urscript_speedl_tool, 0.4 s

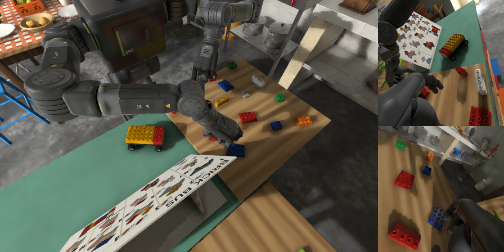R 104 524 292, -1 100 1, 98 1 -18, 35, tips 15 13 111, 15 81 112, 6 44 74, -10 40 66, -22 39 60. L 40 480 526, 0 100 0, 36 0 93, 77, tips 15 0 124, 24 -93 125, 6 -92 125, -10 -40 66, -21 -39 60. Base. Camera 592, 0 84 55, 100 1 0

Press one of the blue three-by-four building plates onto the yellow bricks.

speedl(in_tool([-0.006, 0.121, 0.072, 0.00, -0.01, -0.03]), a=5) # right
rq_move(163) # right
set_thumb([0.000, 0.000, 0.000]) # right
set_index([0.000, 0.000, 0.000]) # right
set_middle([0.000, 0.000, 0.000]) # right
set_ring([0.000, 0.000, 0.000]) # right
set_little([0.000, 0.000, 0.000]) # right
speedl(in_tool([0.000, 0.000, 0.000, 0.00, 0.00, 0.00]), a=5) # left
rq_move(50) # left
set_thumb([0.000, 0.000, 0.000]) # left
set_index([0.000, 0.000, 0.000]) # left
set_middle([0.000, 0.000, 0.000]) # left
set_ring([0.000, 0.000, 0.000]) # left
set_little([0.000, 0.000, 0.000]) # left
set_base([0.000, 0.000, 0.000])
